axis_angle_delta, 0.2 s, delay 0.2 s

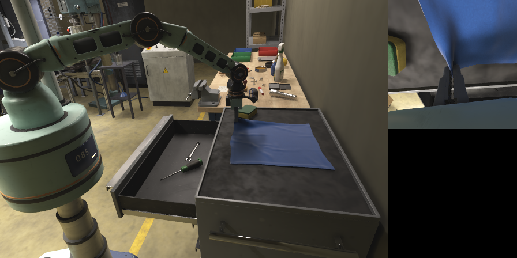R 656 378 978, 0 1 -100, 9 -100 0, 4. Camera 734 -581 1452, -25 86 -46, 97 24 -8

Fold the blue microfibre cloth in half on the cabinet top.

position: 0.5 -0.5 1.2; rotation: -0.48 0.33 -0.81 0.2; gripper: 0.0
